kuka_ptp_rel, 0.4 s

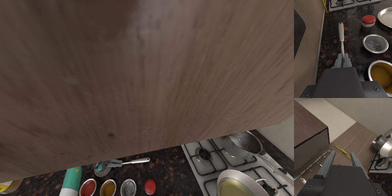R joints -64 -34 133 72 65 -32, 271 -126 338, 94 -5 34, 26 -53 -81, 50. L joints 40 17 77 -132 93 86, 383 287 55, 46 -58 -68, -82 -57 -6, 8. Torso joints 385. Base. Camera 276 39 772, 68 35 -64, 46 -89 0

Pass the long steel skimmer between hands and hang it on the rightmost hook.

R: PTP_REL {A1 0.04, A2 0.05, A3 -0.02, A4 0.00, A5 -0.04, A6 0.00}
L: PTP_REL {A1 0.23, A2 -4.46, A3 11.61, A4 0.82, A5 4.87, A6 5.28}
L: GRIP(0.0)
